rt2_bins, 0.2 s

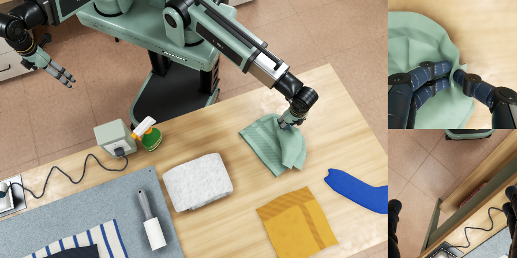R 440 -169 1136, 0 0 -100, 0 100 0, 126, tips 0 -75 146, 12 74 147, -12 74 147. L 184 660 919, -5 7 -100, -63 78 9, 1, tips 0 9 142, 12 -10 144, -12 -9 144. Camera 700 507 2008, -30 -16 -94, -41 91 -2

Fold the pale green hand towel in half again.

0 128 128 128 128 128 128 0 128 128 128 128 128 128 128 128 128 134 122 135 145 142 129 255 128 128 128 128 128 128 128 128 128
